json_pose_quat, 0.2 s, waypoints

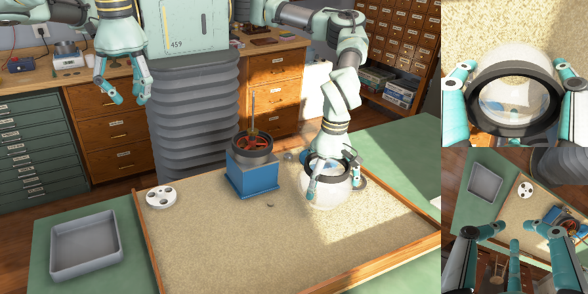R 498 -223 1137, 0 0 -100, -5 100 0, 36, tips 0 -26 147, 22 13 147, -22 13 147. L 587 213 858, 0 0 -100, 50 -86 0, 137, tips 0 79 148, 65 -39 146, -64 -38 147. Base. Camera 1120 -246 1393, -80 26 -55, 33 94 -3
{"right": {"position": [0.498, -0.223, 1.137], "rotation": [0.001, 0.027, -1.000, 0.000], "gripper": 0.036, "thumb": [0.000, -0.026, 0.147], "index": [0.022, 0.013, 0.147], "middle": [-0.022, 0.013, 0.147]}, "left": {"position": [0.587, 0.213, 0.858], "rotation": [0.002, 0.965, 0.261, -0.001], "gripper": 0.137, "thumb": [0.000, 0.079, 0.148], "index": [0.065, -0.039, 0.146], "middle": [-0.064, -0.038, 0.147]}, "base": [0.000, 0.000, 0.000]}

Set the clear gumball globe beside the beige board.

{"right": {"index": [0.023, 0.013, 0.147], "middle": [-0.023, 0.013, 0.147]}, "left": {"position": [0.586, 0.214, 0.868], "rotation": [0.001, 0.966, 0.260, -0.002], "gripper": 0.142, "thumb": [0.000, 0.084, 0.147], "index": [0.070, -0.041, 0.146], "middle": [-0.069, -0.041, 0.146]}}
